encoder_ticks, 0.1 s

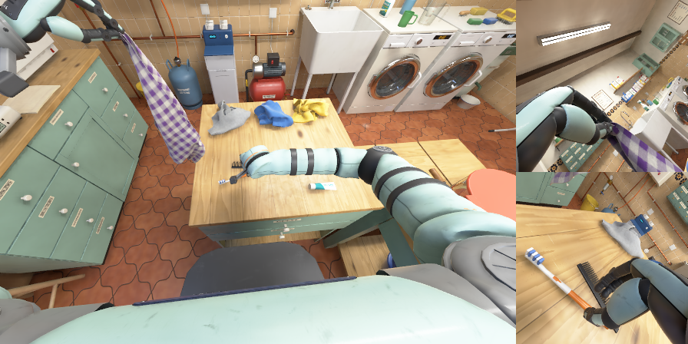R joints 58 29 -74 103 50 -89 101, 450 -2 875, 0 0 -100, 97 24 0, 26, tips 13 21 104, 18 59 105, 3 60 105. L joints 38 62 5 121 98 -56 20, 475 202 1300, 54 -54 -64, -46 45 -77, 0, tips 14 -41 102, 16 -48 106, 4 -37 101. Torso joints 310. Base. Head -6 54. Camera 96 -6 1425, 53 -6 -85, -10 -100 1
2707,2381,1209,3215,2616,1035,3199,26,13,21,104,18,59,105,3,60,105,2476,2748,2106,3430,3159,1416,2276,0,14,-41,102,16,-48,106,4,-37,101,310,0,0,2048,1983,2666

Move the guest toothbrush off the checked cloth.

2702,2350,1201,3176,2587,1062,3187,26,13,21,104,18,59,105,3,59,105,2477,2748,2105,3431,3157,1416,2278,0,16,-57,94,17,-28,97,4,-36,101,310,0,0,2048,1983,2666
